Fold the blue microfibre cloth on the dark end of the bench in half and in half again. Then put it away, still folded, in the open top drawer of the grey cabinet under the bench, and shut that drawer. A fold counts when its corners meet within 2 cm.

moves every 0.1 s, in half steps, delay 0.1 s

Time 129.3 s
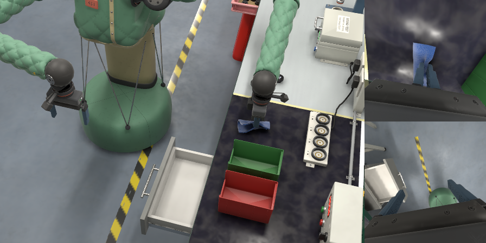C549 R411814527500600500404500527110e315775608 L578849554500600500478500402009e606752671

L496516498500506500500
L496518494
L498512496
L498500500
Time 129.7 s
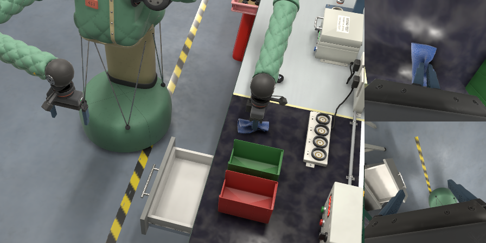C549 R411814526500600500404500527110e315775607 L578853553500600500476500403009e607755670

hold
hold
hold
L500496502500500500510
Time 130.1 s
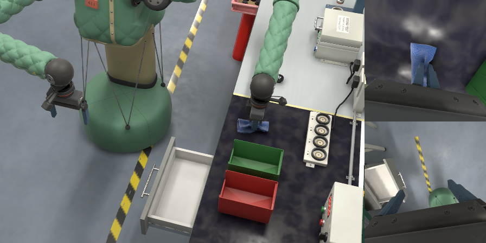C549 R411814526500600500404500527110e315775608 L577852553500600500476500403009e607755670

L500496502500500500505
hold
hold
hold
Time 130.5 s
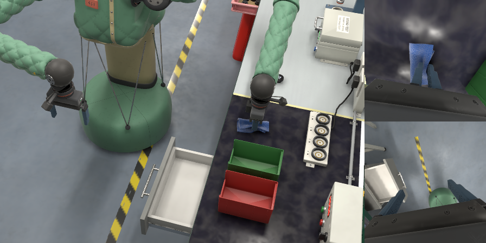C549 R411814526500600500404500527110e315775608 L577852553500600500476500403014e607755670

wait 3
L498496500500500500506
L498496498
L498494498
L498490500
hold
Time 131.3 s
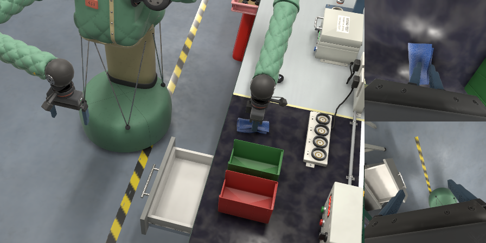C549 R411814526500600500404500527110e315775608 L577852552500600500476500403020e607756669

hold
hold
L498488500498494500520
L498480500498486500500
L498478500500476498500
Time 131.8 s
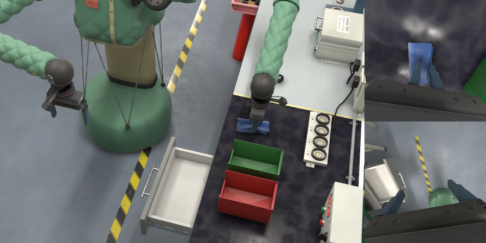C549 R411814526500600500404500527110e315775608 L577851552500600500479500402025e607755670

L500484500500468498500
L500490500500464500500
L500492502500464500500
L500494502500464500500
